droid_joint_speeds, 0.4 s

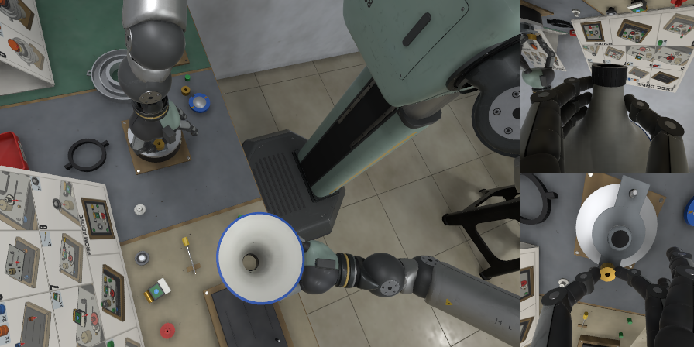R joints 108 5 -129 93 -52 17 -24, 520 -22 89, 0 0 -100, -93 -36 0, 15, tips 0 -17 145, 23 81 143, 0 16 146, -23 78 145. L joints 23 89 -96 133 55 4 -44, 427 281 174, 89 -44 -12, 45 89 3, 38, tips 0 29 145, 23 -25 146, 0 -26 146, -23 -33 146. Torso joints 752. Base. Camera 550 296 766, -30 -26 -92, -92 35 20

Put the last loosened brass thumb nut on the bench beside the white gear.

[-0.02, 0.00, 0.04, -0.01, -0.06, -0.01, -1.56, 1.00, 0.000, 0.000, 0.000, 0.000, 0.000, 0.000, 0.000, 0.000, 0.000, 0.000, 0.000, 0.000, 0.00, 0.00, 0.00, 0.00, 0.00, 0.00, 0.00, 0.82, 0.000, 0.000, 0.000, 0.000, 0.000, 0.000, 0.000, 0.000, 0.000, 0.000, 0.000, 0.000, 0.000, 0.000, 0.000, 0.000]
